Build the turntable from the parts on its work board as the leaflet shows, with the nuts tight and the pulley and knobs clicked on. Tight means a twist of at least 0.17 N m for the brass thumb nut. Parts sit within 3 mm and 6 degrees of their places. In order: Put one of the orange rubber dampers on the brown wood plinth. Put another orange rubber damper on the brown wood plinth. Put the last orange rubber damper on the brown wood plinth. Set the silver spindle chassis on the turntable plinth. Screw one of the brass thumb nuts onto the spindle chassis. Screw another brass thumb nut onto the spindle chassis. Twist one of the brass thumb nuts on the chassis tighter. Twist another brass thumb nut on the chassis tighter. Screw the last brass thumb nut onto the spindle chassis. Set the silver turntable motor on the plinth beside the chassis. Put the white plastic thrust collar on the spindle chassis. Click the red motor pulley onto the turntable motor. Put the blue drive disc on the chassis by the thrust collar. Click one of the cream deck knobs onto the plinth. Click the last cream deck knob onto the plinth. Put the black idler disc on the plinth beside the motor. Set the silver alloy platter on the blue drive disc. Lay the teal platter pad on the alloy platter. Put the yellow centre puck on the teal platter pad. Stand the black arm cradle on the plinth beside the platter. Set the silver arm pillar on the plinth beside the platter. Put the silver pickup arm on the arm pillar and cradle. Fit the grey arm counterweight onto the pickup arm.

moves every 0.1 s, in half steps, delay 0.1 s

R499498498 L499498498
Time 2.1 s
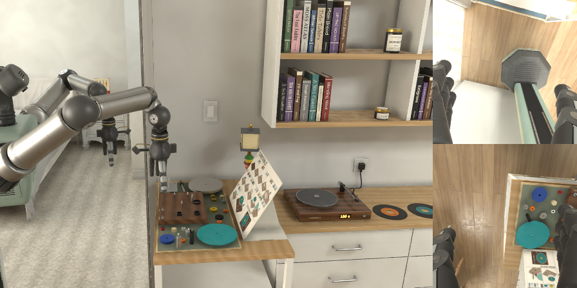C518 R455650597500600500473500596126t500425645i523574647m500574647r477574647e406575541 L386667696500600500527500404126t500576645i523426647m500426647r477426647e329588742

B503500498
B510500494
R499500498 B520500488
B529500482
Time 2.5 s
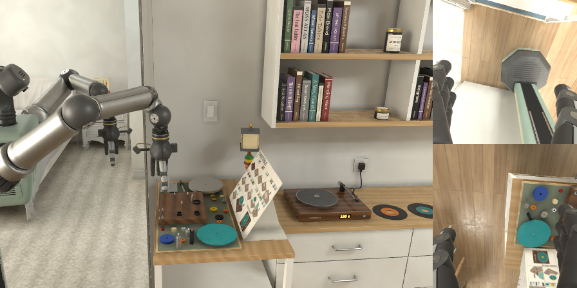C518 R457649596500600500474500597126t500425645i523574647m500574647r477574647e407575541 L388666696500600500526500403126t500576645i523426647m500426647r477426647e331588742

B538499478
B544499474
L498498497 B549498471
B552498468
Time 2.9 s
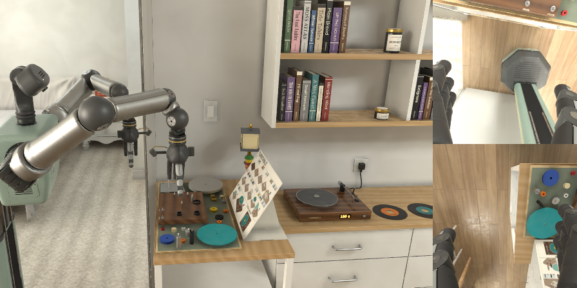C518 R473650589500600500481500598126t500425645i523574647m500574647r477574647e418575539 L412667694500600500519500402126t500576645i523426647m500426647r477426647e355588744

R496498495 B551498469
B550499469
B546499472
B541499475
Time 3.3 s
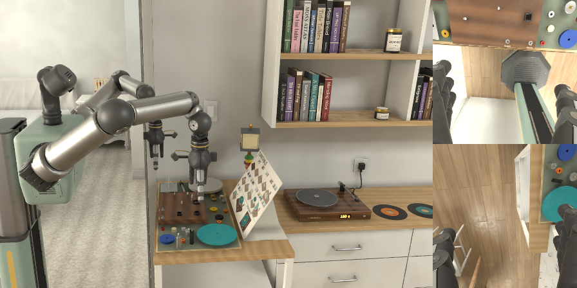C518 R493650578500600500490500600126t500425645i523574647m500574647r477574647e432575533 L441667688500600500510500400126t500576645i523426647m500426647r477426647e389588744

B534499480
B525500485
B516500490
hold
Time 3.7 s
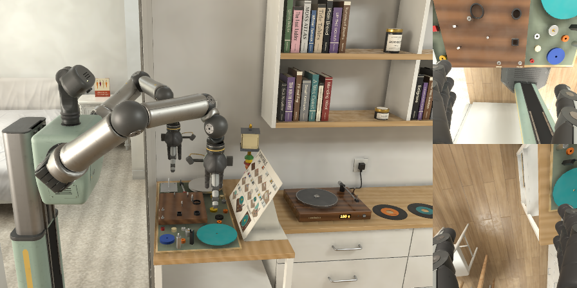C518 R504650571500600500496500600126t500425645i523574647m500574647r477574647e442575528 L459667684500600500504500400126t500576645i523426647m500426647r477426647e412588742

hold
B500500500
R497494500 L499494498
R504486499e506486508 L504486499e507484497
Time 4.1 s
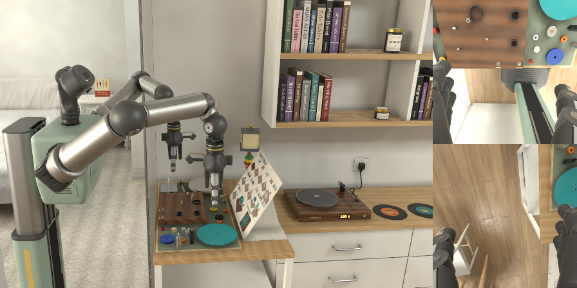C518 R503649570500600500496500600126t500425645i523574647m500574647r477574647e443575527 L459666684500600500504500400126t500576645i523426647m500426647r477426647e415588741

R504472499e505468503 L504470499e506466498
R499454498e502456503 L499454498e503454498
R493444498e501454507 L493444498e500452497
R493444498e501456507 L493444498e502454496
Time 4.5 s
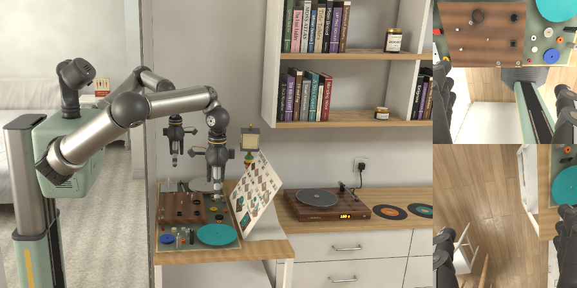C518 R505642570500600500497500600126t500425645i523574647m500574647r477574647e443568528 L460659684500600500504500400126t500576645i523426647m500426647r477426647e415581741

R494452499e503460507 L496450498e503458498
R500460500e505462506 L500460500e505460496
R500462500e504462505 L500462500e506460498
R499462498e504462502 L499460498e504460499
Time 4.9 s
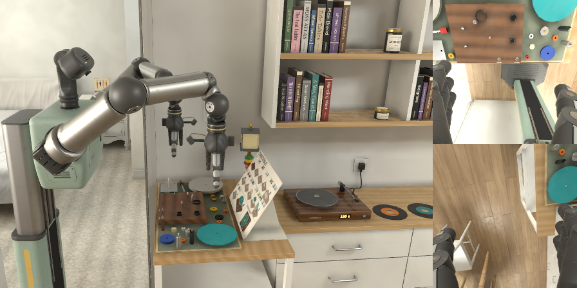C518 R504632570500600500496500600126t500425645i523574647m500574647r477574647e443559528 L460649684500600500504500400126t500576645i523426647m500426647r477426647e415572741

R496460498e504462502 L496460498e504458499
R496470498e506466501 L496470498e506464498
R496486498 L496484498
hold
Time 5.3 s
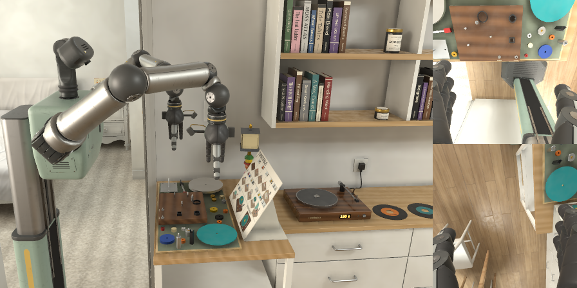C518 R504625570500600500496500600126t500425645i523574647m500574647r477574647e443550528 L460642683500600500504500400126t500576645i523426647m500426647r477426647e415563741

hold
hold
hold
hold
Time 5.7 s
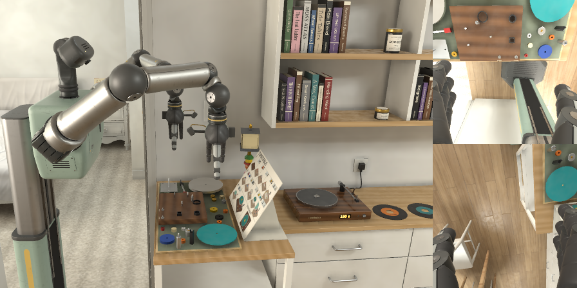C518 R504625570500600500496500600126t500425645i523574647m500574647r477574647e443550528 L460642684500600500504500400126t500576645i523426647m500426647r477426647e415563741

Li500496498r500496498
Li500487494r500487494
Li500481490r500481490
Li500477486r500477486
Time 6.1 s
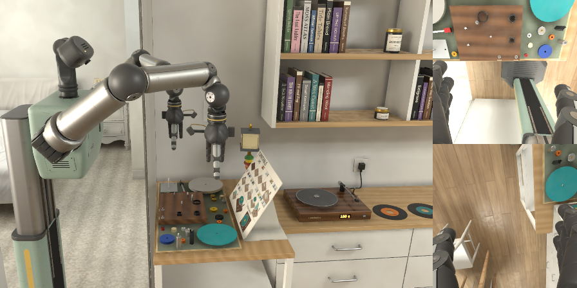C518 R504625570500600500496500600126t500425645i523574647m500574647r477574647e443550528 L460642683500600500504500400126t500576645i523418643m500426647r477418643e415563741

Li500483488r500483488
Li500490492r500490492
hold
Li500497497r500497497
L500498497t500498500i500498498m500502500r500498498
L518500493500496500500t500495500i500498498m500505500r500498498e513488487
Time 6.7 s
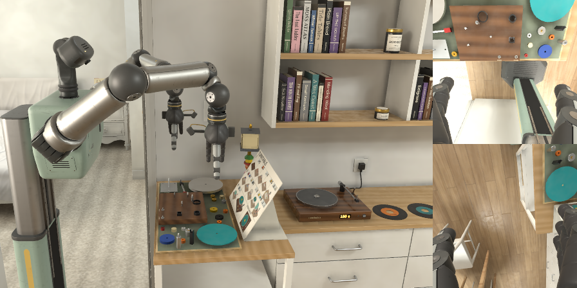C518 R504625570500600500496500600126t500425645i523574647m500574647r477574647e443550528 L460642683500600500504500400126t500576645i523400631m500426647r477400631e415563741

L541500490500490500500t500492500m500508500e522474473
L567498485497468500500t500490500m500509500e528460455
L586494480494446499500t500490500m500510500e532456444
L593492479493434501500t500491500m500511500e542474446
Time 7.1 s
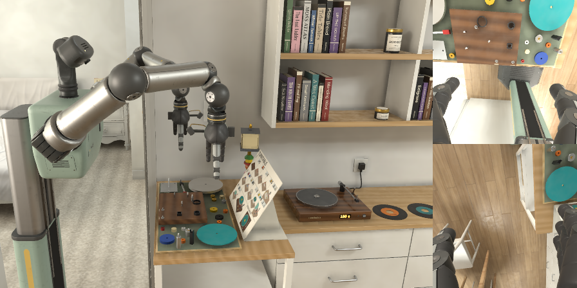C518 R504625570500600500496500600126t500425645i523574647m500574647r477574647e443550528 L468642682499600499515499401115t500568645i523400632m500434647r477400632e419558736

L592494480493428501500t500493500m500511500e549498456
L589500480493426501500t500494500m500511500e554512459
L588502478491426502500t500494499m500511500e556518458
L585504478490428503500t500493499m500511500e553522458
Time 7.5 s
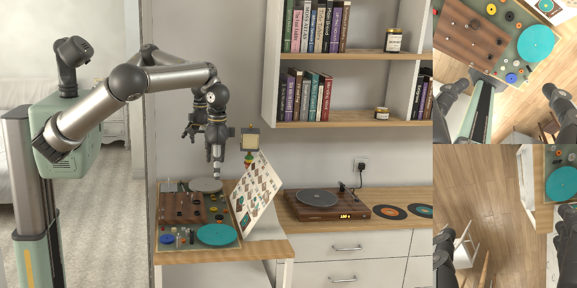C518 R504625570500600500496500600126t500425645i523574647m500574647r477574647e443550528 L489641677500600494563495422093t500559646i523400632m500448647r477400632e429555725

L582506481491426505500t500492499m500511500
L563524486491426505500t500492500m500512500
L540544489492426506500t500491500m500512500
L516566495491428507500t500491500m500512500
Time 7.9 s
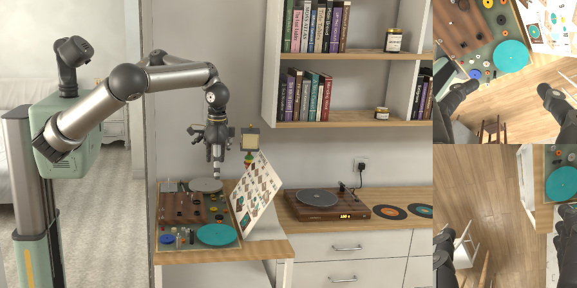C518 R504625570500600500496500600126t500425645i523574647m500574647r477574647e443550528 L507644673501599487594495468072t500551645i523400632m500461647r477400632e439561717

L500580497491428507500t500491500m500512500
L496588501490426510500t500491500m500506500
L498590501490428510500t500491500m500506500
L500598500490438510500t500489500m500504500
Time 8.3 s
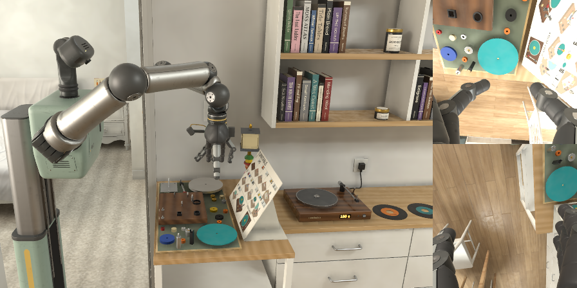C518 R504625570500600500496500600126t500425645i523574647m500574647r477574647e443550527 L509661672503598481597502522050t500541645i523400632m500474647r477400632e443575722

L500608497492450509500t500488500
L498614497497470505500t500488500
L494614499498488501500t500495499i500498498m500509498r500498498
L491614502t500499500i500497497m500500499r500497497
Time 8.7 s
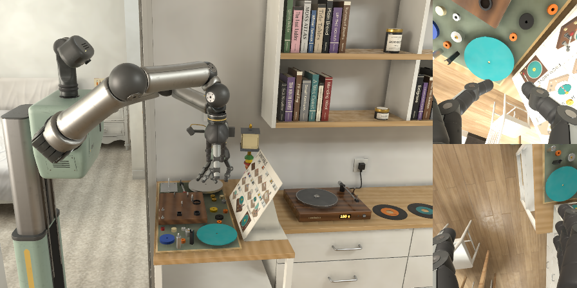C518 R504625570500600500496500600126t500425645i523574647m500574647r477574647e443550527 L510684672503597478583510556034t500529645i523400632m500478647r477400632e445590725

L494612505t500498500m500499500
L495604504t500497500
L496592501r500497498
L494570499i500496496e514536479
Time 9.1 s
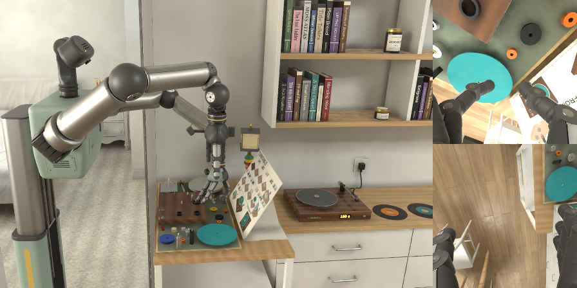C518 R504625570500600500496500600126t500425645i523574647m500574647r477574647e443550527 L509709673503597477582511556030t500526645i523401632m500479646r477401632e448604722

L497546500r500497497e509524483
L500518500t500499500
L497506500
hold
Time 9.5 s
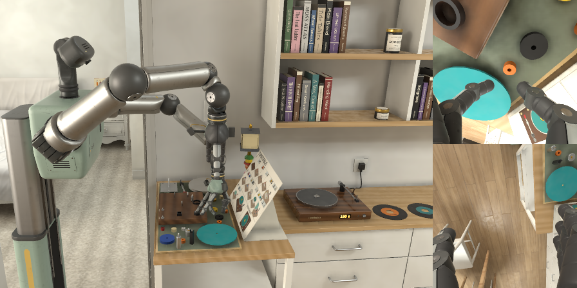C518 R504625570500600500496500600126t500425645i523574647m500574647r477574647e443550528 L509720673504597477582510556028t500525645i523400632m500478647r477398630e449610720

hold
hold
hold
L496496498
hold
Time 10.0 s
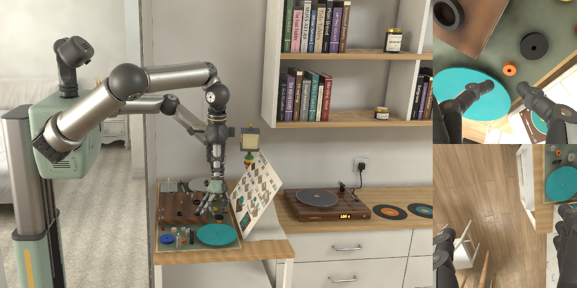C518 R504625570500600500496500600126t500425645i523574647m500574647r477574647e443550528 L508720673504597477582510556028t500524645i523400632m500478647r477397629e449610720

hold
L497496500
hold
hold
L502516496
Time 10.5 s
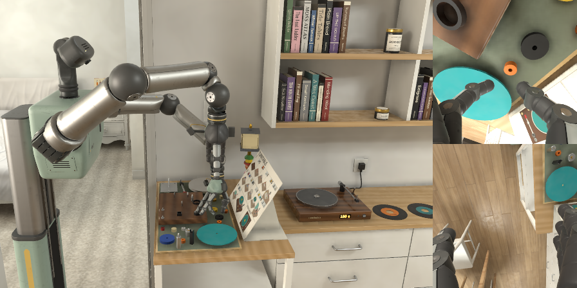C518 R504625570500600500496500600126t500425645i523574647m500574647r477574647e443550528 L508720673504597477582510556028t500524645i523400632m500478647r477397629e449610720

L505534493
L502542493
L501536494
L498528497
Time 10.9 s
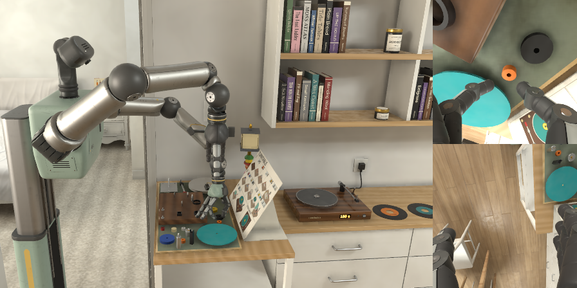C518 R504625570500600500496500600126t500425645i523574647m500574647r477574647e443550528 L509726672504597477582510556028t500524645i523400632m500478647r477397629e450614717

L498516501
L498508501
L498504501
hold
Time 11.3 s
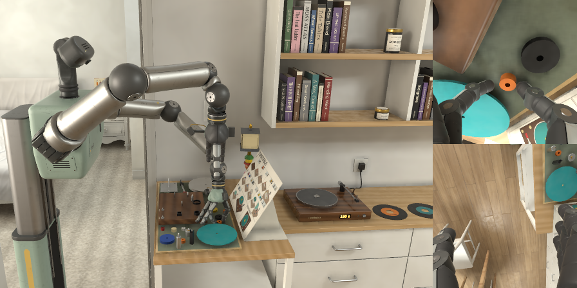C518 R504625570500600500496500600126t500425645i523574647m500574647r477574647e443550528 L509731672504597477582510556028t500524645i523400632m500478647r477397629e451617716

hold
Lt500499500i500497497m500502500
Lt500496500m500505500
hold
Lt500496500m500505500
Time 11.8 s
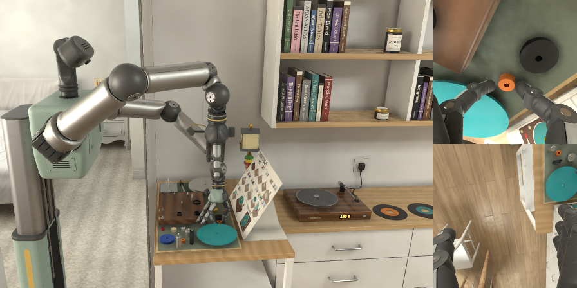C518 R504625570500600500496500600126t500425645i523574647m500574647r477574647e443550528 L510731672504597477582510556024t500523645i523401632m500481647r477397629e450617716

Lt500495500
Lt500495500
Lt500499500
Lt500497499i500497498m500506498r500502502
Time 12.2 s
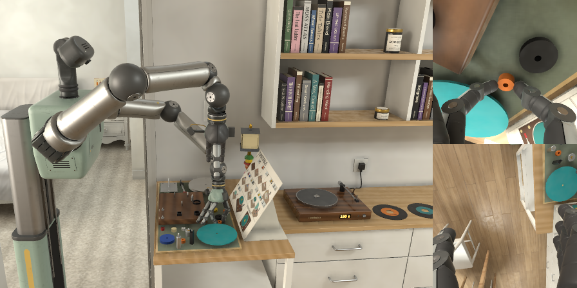C518 R504625570500600500496500600126t500425645i523574647m500574647r477574647e443550528 L510731672504597477582509556019t500520645i523401633m500484647r477397629e450617716

L496502498t500495498i500501501m500509497r500506505
Li500504503
Lt500494498i500506505m500508497r500506505
L495498497i500506504r500506505
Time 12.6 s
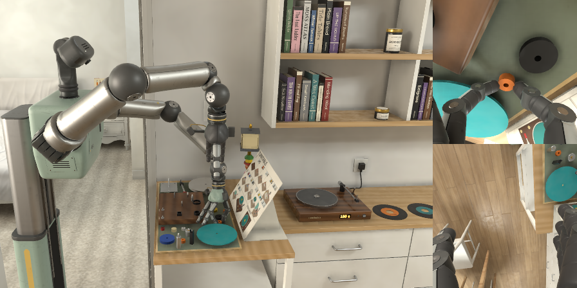C518 R504625570500600500496500600126t500425645i523574647m500574647r477574647e443550528 L510731672504597477582510556017t500520645i523403634m500485646r477402633e451617715

L493480498i500505504r500507505
L491456502i500504503r500507505
L483430511i500505503
L469418522i500501501r500505503
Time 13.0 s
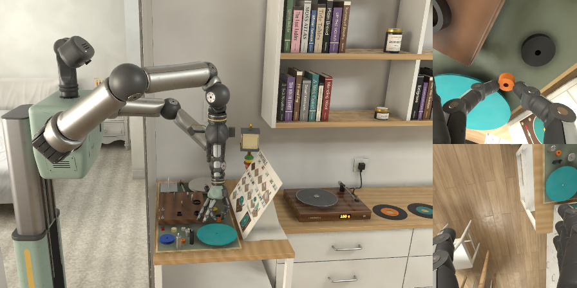C518 R504625570500600500496500600126t500425645i523574647m500574647r477574647e443550528 L509725672504597477582510556016t500520645i523408638m500485646r477410639e450614718

L445428534500502500500e463452560
L420452544500506500500i500501501e453462569
L403476552500506500500i500501500r500503501
L397492554498506501500i500500499r500503501
